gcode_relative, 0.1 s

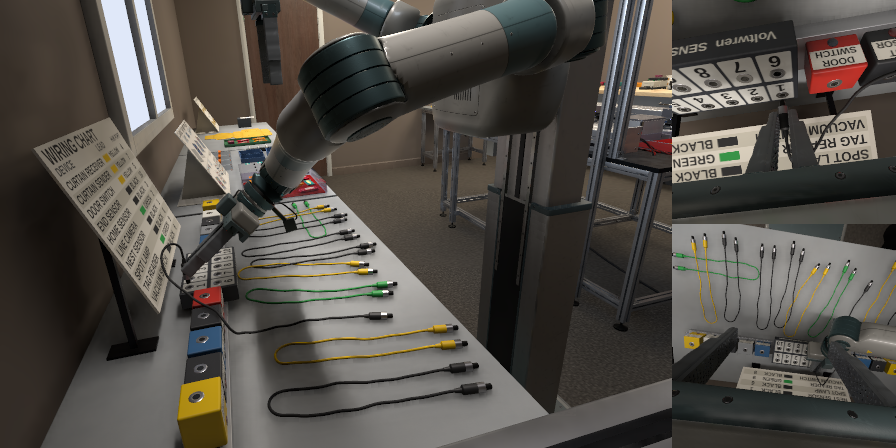R 517 -81 431, 0 0 -100, 0 100 0, 128. L 732 74 98, 77 0 -64, 0 100 0, 14. Base. Camera 624 841 447, -22 -90 -36, -96 26 -6

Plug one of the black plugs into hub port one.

T2 G91 G1 X0.1 Y0.8 Z-2.6 A0.0 B0.0 C0.0 S0.0
